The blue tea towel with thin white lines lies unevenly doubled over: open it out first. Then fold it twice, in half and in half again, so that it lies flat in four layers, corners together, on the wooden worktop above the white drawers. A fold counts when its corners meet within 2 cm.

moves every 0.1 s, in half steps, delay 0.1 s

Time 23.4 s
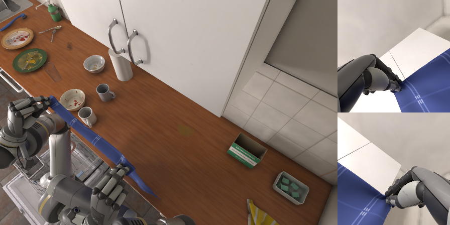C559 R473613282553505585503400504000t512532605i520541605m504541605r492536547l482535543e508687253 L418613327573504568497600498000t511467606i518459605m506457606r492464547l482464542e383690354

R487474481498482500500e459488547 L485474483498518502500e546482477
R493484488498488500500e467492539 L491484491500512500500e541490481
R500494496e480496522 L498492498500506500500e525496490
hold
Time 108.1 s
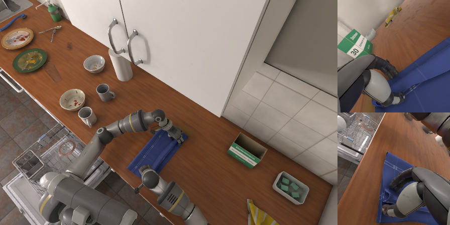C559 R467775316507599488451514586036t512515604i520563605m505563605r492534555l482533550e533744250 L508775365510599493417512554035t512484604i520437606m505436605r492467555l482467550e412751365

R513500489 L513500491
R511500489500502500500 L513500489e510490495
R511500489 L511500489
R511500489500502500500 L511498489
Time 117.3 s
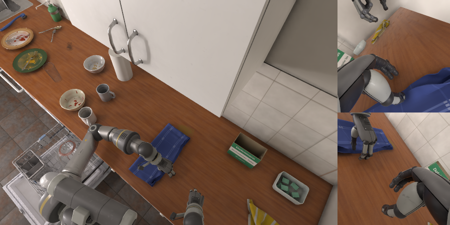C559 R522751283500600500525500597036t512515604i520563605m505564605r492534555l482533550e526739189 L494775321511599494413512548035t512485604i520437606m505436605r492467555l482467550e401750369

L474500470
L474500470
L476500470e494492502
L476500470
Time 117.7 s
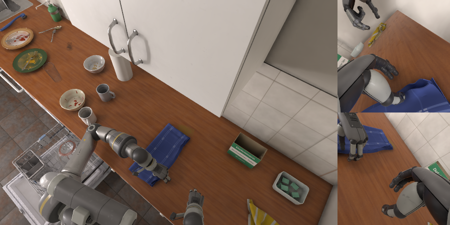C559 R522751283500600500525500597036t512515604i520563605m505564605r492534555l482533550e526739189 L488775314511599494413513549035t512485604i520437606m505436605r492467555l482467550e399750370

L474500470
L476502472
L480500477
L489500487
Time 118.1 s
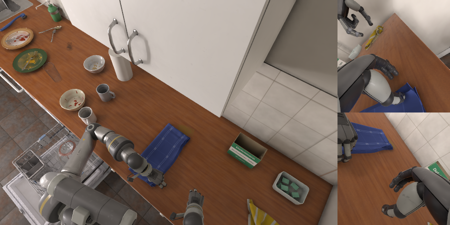C559 R522751283500600500525500597036t512515604i520563605m505564605r492534555l482533550e526739189 L482775306511599494414513549035t512485604i520437606m505436605r492467555l482467550e398749370

hold
hold
hold
L496502494502502500500
L493502488
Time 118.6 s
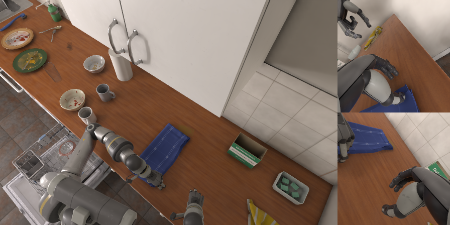C559 R522751283500600500525500597036t512515604i520563605m505564605r492534555l482533550e526739189 L481775305511599493414513549035t512485604i520437606m505436605r492467555l482467550e398749370

L493502484
L497502484
L499500490t501501501
L500500496
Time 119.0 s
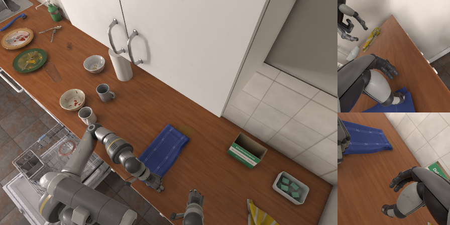C559 R522751283500600500525500597036t512515604i520563605m505564605r492534555l482533550e526739189 L480775302511599494414512549035t512485604i520437606m505436605r492467555l482467550e399749370

hold
hold
L500486500500498500500t502500500
L502468504
L511454519
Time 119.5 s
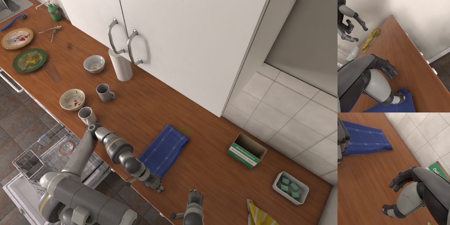C559 R522751283500600500525500597036t512515604i520563605m505564605r492534555l482533550e526739189 L480775302511599494414512549036t512485605i520437606m505436605r492467555l482467550e400748370

L521450539t499500500e496470502
L533464562e492480503
L542478577e494496500
L546490585e502506500
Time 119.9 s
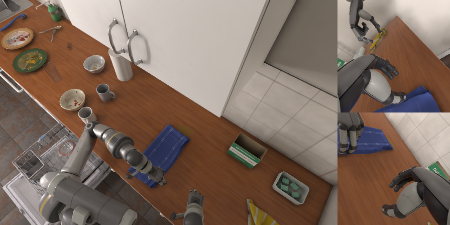C559 R522751283500600500525500597036t512515604i520563605m505564605r492534555l482533550e526739189 L484765310511599494413512549036t513485605i520437606m505436605r492467555l482467550e399743370

L548498585e510508497
L552502582e516508495
L552500580e523506492
L550500581e527504492
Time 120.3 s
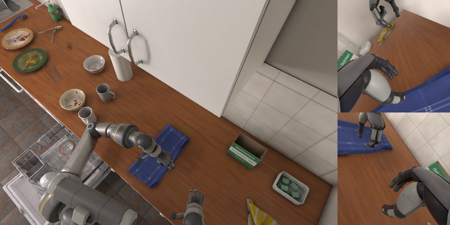C559 R522751283500600500525500597036t512515604i520563605m505564605r492534555l482533550e526739189 L495764329510599494414512549036t512485605i520437606m505436605r492467555l482467550e401744370

L552500582e533502490
L552500582e541498485
L550498583e547496479
L550500583e552492474
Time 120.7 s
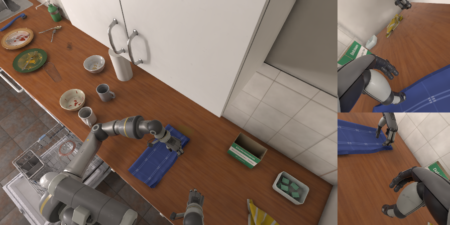C559 R522751283500600500525500597036t512515604i520563605m505564605r492534555l482533550e526740190 L505764345510599494414512549036t512485605i520437606m505436605r492467555l482467550e409745367

L550506581e560490470
L545518573e560492466
L537526561
L523524544
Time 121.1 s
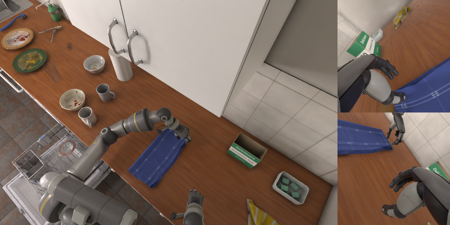C559 R522751283500600500525500597036t512515604i520563605m505564605r492534555l482533550e526739190 L517765365510599494414512549036t512485605i520437606m505436605r492467555l482467550e421743360

L514518529
L507510516
hold
hold
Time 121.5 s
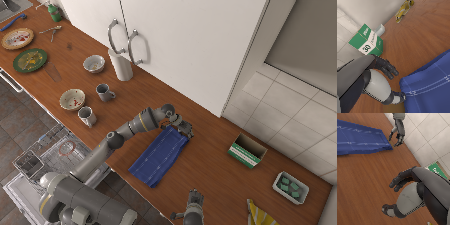C559 R522751283500600500525500597036t512515604i520563605m505564605r492534555l482533550e526739189 L521769371510599494414512549036t512485605i520437606m505436605r492467555l482467550e429742355

hold
L488502507503500508500
L475504512507500516500
L469504512511500519500
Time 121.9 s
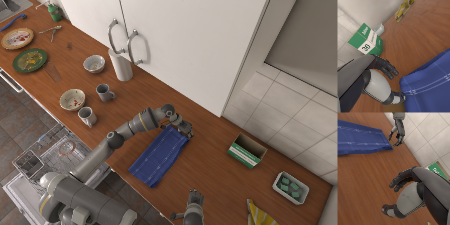C559 R522751283500600500525500597036t512515604i520563605m505564605r492534555l482533550e526739189 L521769372510599495413511549036t512485605i520437606m505436605r492467555l482467550e429742355

L469508512511500519500
L479522510507500514500
L492532503503500508500
L510524493
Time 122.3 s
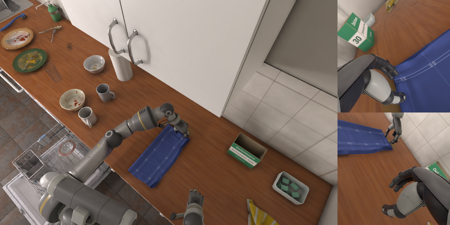C559 R522751283500600500525500597036t512515604i520563605m505564605r492534555l482533550e526739189 L514772375496600503413495549036t512485605i520437606m505436605r492467555l482467550e427741356

L521508482
L519502483
L513502489
L508502495
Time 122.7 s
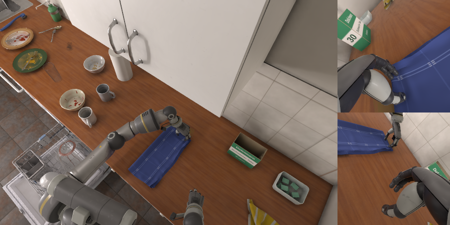C559 R522751283500600500525500597036t512515604i520563605m505564605r492534555l482533550e526739189 L516775372494600503413493549036t512485605i520437606m505436605r492467555l482467550e430742354

hold
hold
hold
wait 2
L500504500m501500501
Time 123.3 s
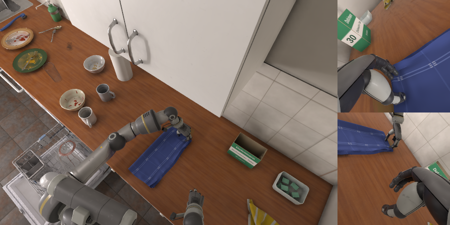C559 R522751283500600500525500597036t512515604i520563605m505564605r492534555l482533550e526739189 L517775372494600503413493549036t512485605i520437606m505436605r492467555l482467550e431742353

L500506500
L498508500m501500500
L498508502
hold
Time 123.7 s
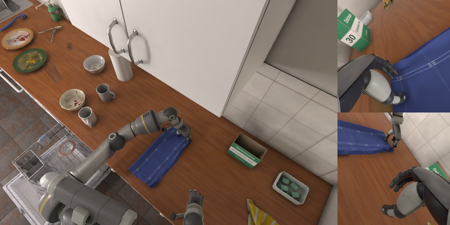C559 R522751283500600500525500597036t512515604i520563605m505564605r492534555l482533550e526739189 L517776371494600503413494549036t512485605i520437606m506437605r492467555l482467550e431742353

Li499500500
L500508502m499499500
hold
hold
L500508502
hold
Li500499500
L500510502m500499501
hold
L500508502i500499500
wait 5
Lm500498501
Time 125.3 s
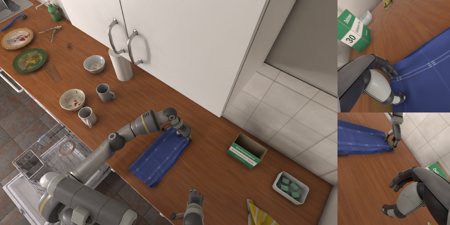C559 R522751283500600500525500597036t512515604i520563605m505564605r492534555l482533550e526739189 L517776371495600503413494549036t512485605i520437605m505437605r492467555l482467550e431743353

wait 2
L500490502i500498500
L498476500502498502500
L489456489502498502500i500499500
L478446476i500501500m500501499
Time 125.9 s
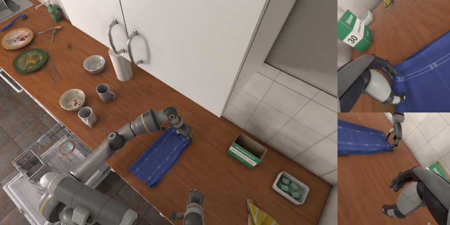C559 R522751283500600500525500597036t512515604i520563605m505564605r492534555l482533550e526739189 L517773371494600503413493548037t512485605i520435605m505435606r492467555l482467550e431741354

L463458461
L450478446
L439492436e427508545
L437498430
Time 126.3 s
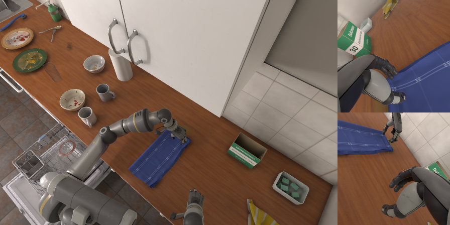C559 R522751283500600500525500597036t512515604i520563605m505564605r492534555l482533550e526739189 L508765361494600504413493548036t512485605i520436605m505436605r492467555l482467550e420740361

L435500429
L435504429
L437502428e449502518
L437500428e455496513
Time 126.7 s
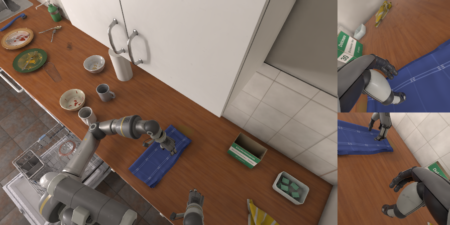C559 R522751283500600500525500597036t512515604i520563605m505564605r492534555l482533550e526739189 L493765345494600504413493548036t512485605i520436605m505436605r492467555l482467550e405743368

L437500428e461498511
L437502430e467500510
L439502430e471498508
L439502430500500502500e474496504
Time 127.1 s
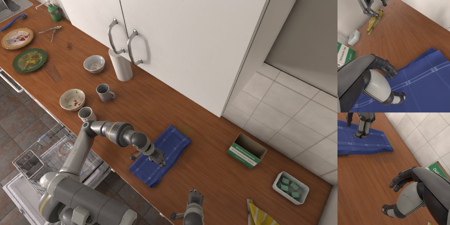C559 R522751283500600500525500597036t512515604i520563605m505564605r492534555l482533550e526739189 L479765330494600504413493548036t512485605i520436605m505436605r492467555l482467550e395742371

L441508434e478498504
L450518444e482504503
L465522460e490506503
L476516474
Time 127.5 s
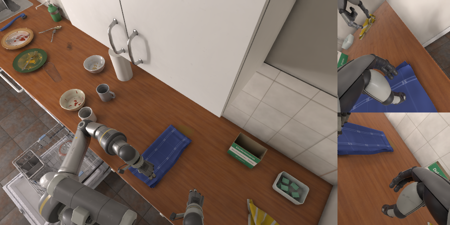C559 R522751283500600500525500597036t512515604i520563605m505564605r492534555l482533550e526739189 L468767317493600504413492548036t512485605i520436605m505436605r492467555l482467550e390742372

L487508485
hold
hold
hold
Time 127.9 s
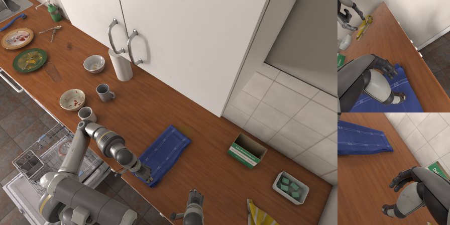C559 R522751283500600500525500597036t512515604i520563605m505564605r492534555l482533550e526739189 L465769313493600504413492548036t512485605i520436605m505436605r492467555l482467550e389742372

L500512498498502500500
L500524496
L504524494
L511516489500502498500
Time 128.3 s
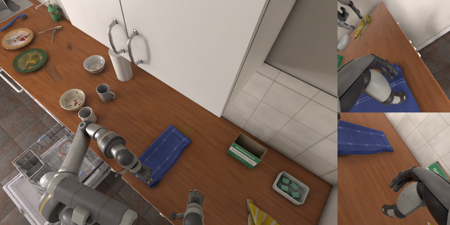C559 R522751283500600500525500597036t512515604i520563605m505564605r492534555l482533550e526739189 L465771313493600503413492549036t512485605i520436605m505436605r492467555l482467550e389744372

L517510485
L519508485
L513508489
L506508496
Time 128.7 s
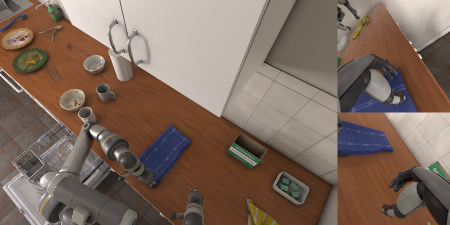C559 R522751283500600500525500597036t512515604i520563605m505564605r492534555l482533550e526739189 L468774310494600503413493550036t512485605i520436605m505436605r492467555l482467550e394746371

hold
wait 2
L500502500
L500506500
L500508500
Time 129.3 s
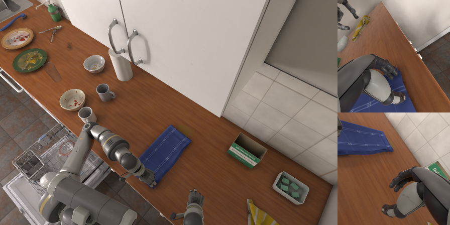C559 R522751283500600500525500597036t512515604i520563605m505564605r492534555l482533550e526739189 L469775309494600503413493550036t512485605i520436605m505436605r492467555l482467550e394747371

L500508500
L498508500
Lm500499501
L500508500
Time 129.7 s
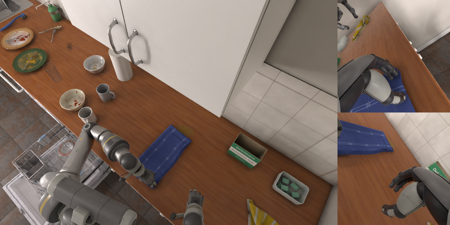C559 R522751283500600500525500597036t512515604i520563605m505564605r492534555l482533550e526739189 L469776309495600503413494550036t512485605i520437605m505437605r492467555l482467550e394747371

hold
Li501499501
hold
L498508502m500498501
hold
L498508500m500498501
Li500498501
